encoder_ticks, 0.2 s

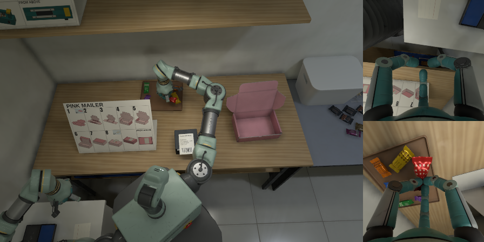R joints 101 58 -92 86 -126 120 75, 519 -404 93, 2 -1 -100, -5 100 -1, 5, tips 0 -11 145, 11 2 143, -5 7 143. L joints 105 57 -74 131 -114 134 120, 339 253 161, 0 0 -100, -1 100 0, 21, tips 0 18 132, 16 -10 133, -16 -9 133. Torso joints 243. Base. Camera -172 3 1192, 41 -29 -86, -64 -77 -4
3200,2705,1005,3032,609,3416,2904,5,0,-11,145,11,2,143,-5,7,143,3238,2693,1207,3535,746,3568,3408,21,0,18,132,16,-10,133,-16,-9,133,243,0,0,2048

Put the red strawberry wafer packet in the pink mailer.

3230,2850,1018,3213,600,3465,2982,0,0,0,139,-4,-2,135,3,-2,135,3238,2693,1206,3534,745,3568,3407,20,0,17,132,16,-10,133,-16,-9,132,242,0,0,2048
